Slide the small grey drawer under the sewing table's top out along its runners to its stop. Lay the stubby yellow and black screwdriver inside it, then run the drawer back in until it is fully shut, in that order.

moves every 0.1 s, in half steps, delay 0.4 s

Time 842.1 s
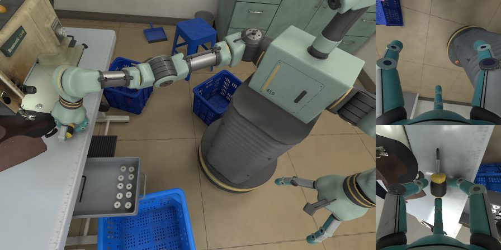C558 R411651333459590485580528447047t500468647i527516647m472516647e493616378 L593622268500600500427500568142t500582647i571459647m429459647e661573253

hold
R508496502
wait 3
Rt500504500i497498500m504498500
Rt500505500i496498500m505497500
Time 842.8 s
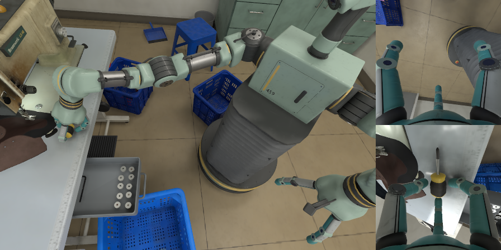C558 R411651333459590485580528447047t500468647i527516646m472516647e493617378 L593622268500600500427500568142t500582647i571459647m429459647e661573253

Rt500505500i496498500
Rt500505500i496498500m505497500
Rt500501500i496498500m505497500
Ri496498500m501499500
Rt500503499i499499500m502498499
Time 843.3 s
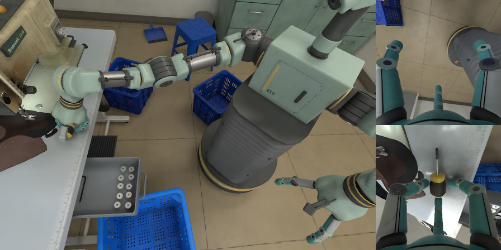C558 R411651333459590485580528447042t500471647i526514646m475515647e493617378 L593622268500600500427500568142t500582647i571459647m429459647e661573253

Rt500508497i494496497m508495496
Rt500512496i489494495m514492494
hold
hold
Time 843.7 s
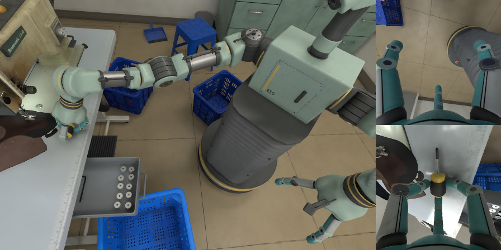C558 R411651333459590485580528447036t500472647i522513647m478513648e493617378 L593622268500600500427500568142t500582647i571459647m429459647e661573253

hold
R503496503
R503492503m511493495
R503486503
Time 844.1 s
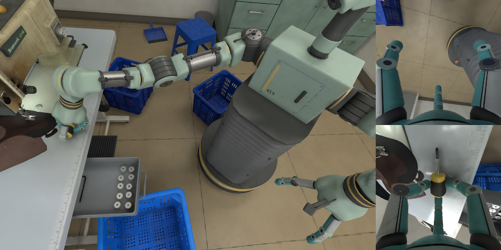C558 R411651333459590485580528447033t500475646i521512646m479512647e493617378 L593622268500600500427500568142t500582647i571459647m429459647e661573253

R506482501
R506478501t500503498i494496497m506496497
R506476500
R508476500t500502499m505498498
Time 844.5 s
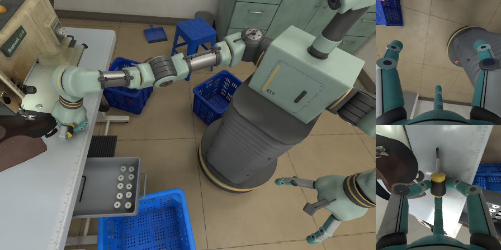C558 R411651333459590485580528447032t500476646i521512646m479512646e493617378 L593622268500600500427500568142t500582647i571459647m429459647e661573253

R508480500m505499499
R508484502t500503500i493497498m505499499
R507488504t500504499i496498499m505497498
Rt500498502i503502503m498500502
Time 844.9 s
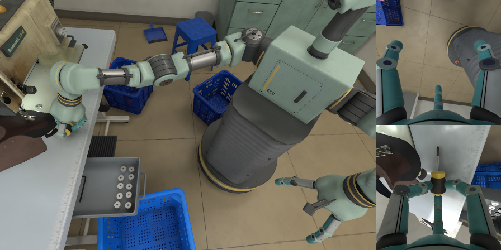C558 R411647333459590485580528447027t500478645i520511645m482510645e493615378 L593622268500600500427500568142t500582647i571459647m429459647e661573253

Rt500500502i502501503m499500503
Rt500501502i501501503m499500503
Rt500503501i498499501m502499501
Rt500505500i496498500m504498500
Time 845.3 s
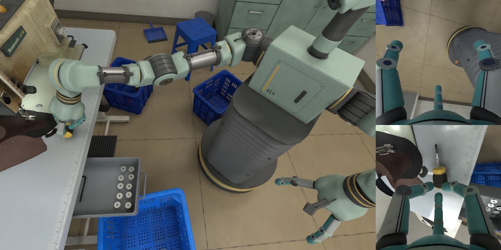C558 R412645333459590485580528447016t500482644i514508643m487508644e493614377 L593622268500600500427500568142t500582647i571459647m429459647e661573253

Rt500505500i496498500m505497500
Rt500505500i496498500
Rt500505500i496498500m505497500
Rt500505500i496497500m505497500
Rt500505500i496497500m505497500
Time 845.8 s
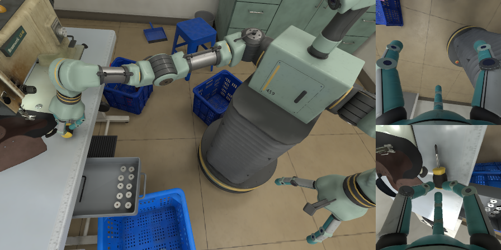C558 R412645333459590485580528447016t500483647i515508647m487507647e493614378 L593622268500600500427500568142t500582647i571459647m429459647e661573253

Rt500499500i502501500m498501500
Rt500496499
Rm496502500
Rt500495499i503502500m496502500
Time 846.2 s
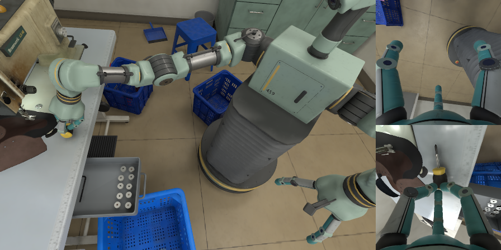C558 R412645333459590485580528447004t500490647i510506647m492504647e493614378 L593622268500600500427500568142t500582647i571459647m429459647e661573253

Rt500495499i504502500m496502500
Rt500495499m496502500
Rt500494500i503502500m496502500
Rt500493501i503502500m497502500
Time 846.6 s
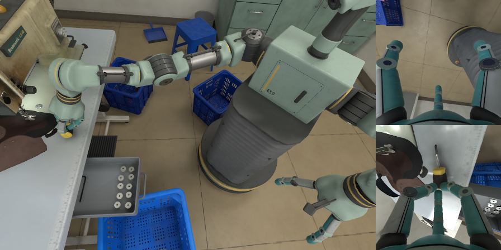C558 R412645333459590485580528447007t500488646i512506647m491505647e493614378 L593622268500600500427500568142t500582647i571459647m429459647e661573253

Rt500492501i503502500m497502500
Rt500492501i503502500m497502500
Rt500492500i504502499m497502499
Rt500492501i504503500m497502500
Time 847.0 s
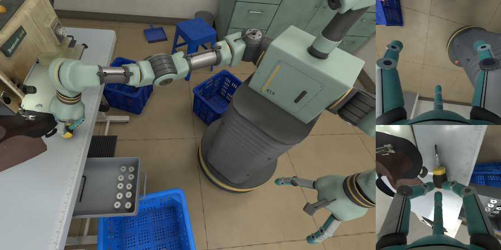C558 R412645333459590485580528447017t500482645i515508647m487507647e493614378 L593622268500600500427500568142t500582647i571459647m429459647e661573253

Rt500492500i505503500m497502499
Rt500495500i505503500m496502499
Rt500503500i505503500m492505500
hold
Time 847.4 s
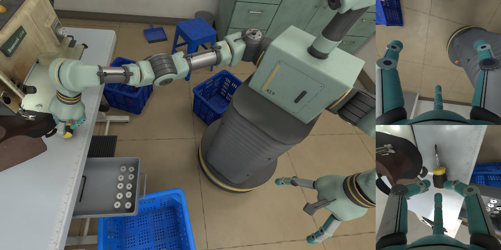C558 R412645333459590485580528447029t500472646i518510646m483509647e493614378 L593622268500600500427500568142t500582647i571459647m429459647e661573253

R503496503500498500500t500504500
R503498505500496500500
R505498505500492500500
R504500507500490498500
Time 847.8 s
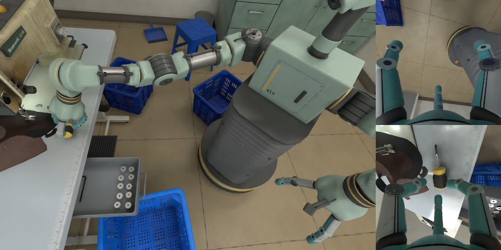C558 R412645333459590485580528447041t500466646i524514646m479512646e493614378 L593622268500600500427500568142t500582647i571459647m429459647e661573253

R504500507500490498500
R502498507500492498500
R505498505500492500500
R505498505500492500500
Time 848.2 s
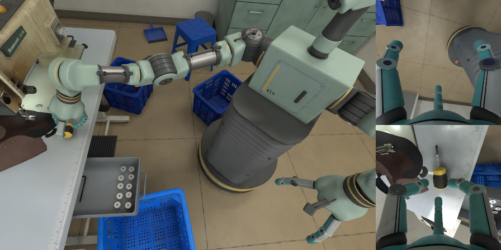C558 R412645333459590484581528449044t500470646i526515646m474515646e493614378 L593622268500600500427500568142t500582647i571459647m429459647e661573253

R505500505
hold
hold
hold
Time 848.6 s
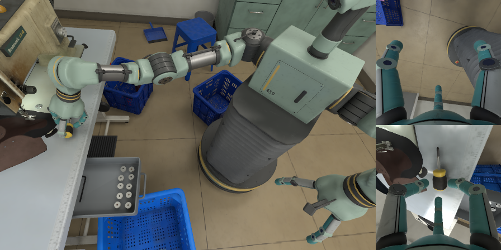C558 R412646334461590482584527454044t500470646i526515646m474515646e493614379 L593622268500600500427500568142t500582647i571459647m429459647e661573253

R504498501
R504500501
R502504500
R500506500
R498510500
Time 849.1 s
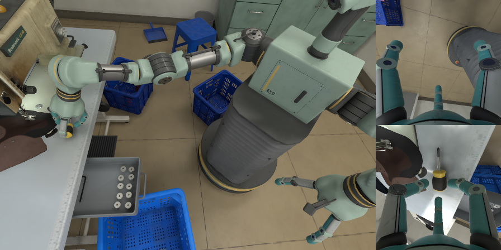C558 R412646334462590481585527456044t500470646i526515646m474515646e493615380 L593622268500600500427500568142t500582647i571459647m429459647e661573253

R497512497
R497514497
R498512500
R498510500
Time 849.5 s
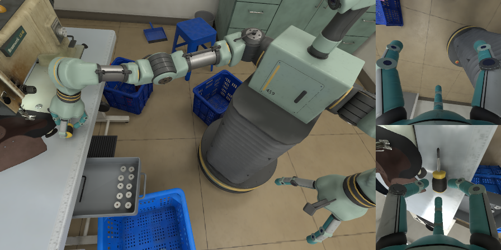C558 R411647334462590481585527456044t500470646i526515646m474515646e493614379 L593622268500600500427500568142t500582647i571459647m429459647e661573253

R500508500
R502506500
hold
hold
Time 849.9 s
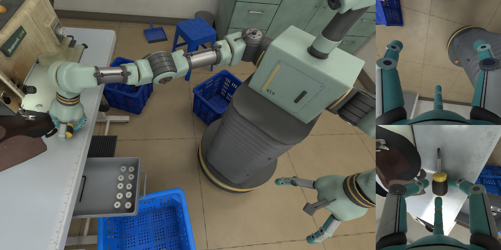C558 R410650334462590481585527456044t500470646i526515646m474515646e493612378 L593622268500600500427500568142t500582647i571459647m429459647e661573253

hold
Ri501500501
hold
hold
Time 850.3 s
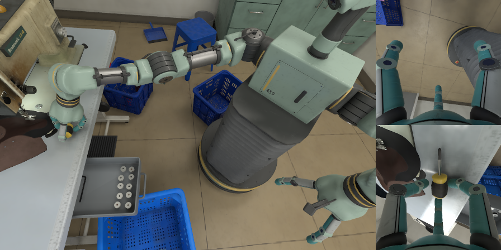C558 R409652333462590481585527456044t500470646i526515646m474515646e493611377 L593622268500600500427500568142t500582647i571459647m429459647e661573253

R504500501502500500500
R504500501503502503500
R506502500507502504500
R506502500507504504500
R506502501507504504500i502501501
hold
Ri503502501
hold
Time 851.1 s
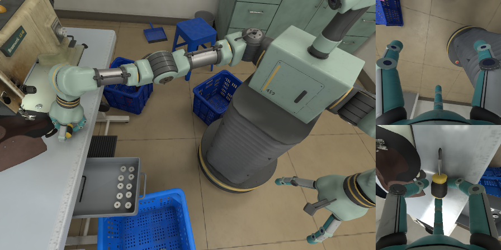C558 R409652333461590484585529456044t500470646i526515646m474515646e493611377 L594622268500600500427500568142t500582647i571459647m429459647e661573253

hold
R504504501t500505500i497498501m504498500
hold
R504504501t500505500i497498500m504498500
